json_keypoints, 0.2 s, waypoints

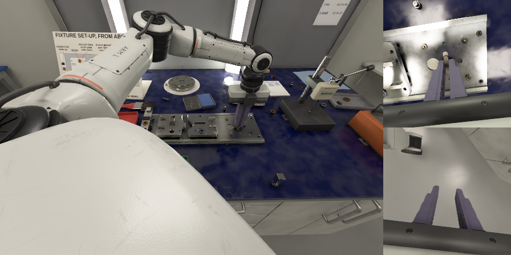R 349 -236 179, 0 0 -100, 100 2 0, 35. L 556 305 34, 0 0 -100, 79 -61 0, 9. Base. Head 52 46. Camera 120 63 482, 43 55 -72, 78 -62 0
{"right": {"points": [348.6, -236.3, 299.1, 321.5, -236.7, 179.0, 376.0, -235.4, 179.1]}, "left": {"points": [556.6, 305.5, 154.2, 567.9, 296.4, 34.2, 544.9, 314.0, 34.2]}, "base": [0.0, 0.0, 0.000], "head": [0.902, 0.799]}

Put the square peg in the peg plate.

{"right": {"points": [348.6, -236.4, 299.4, 321.5, -236.7, 179.4, 376.0, -235.5, 179.5]}, "left": {"points": [557.7, 306.3, 151.2, 568.4, 297.5, 31.2, 546.4, 314.3, 31.2]}, "head": [0.900, 0.799]}
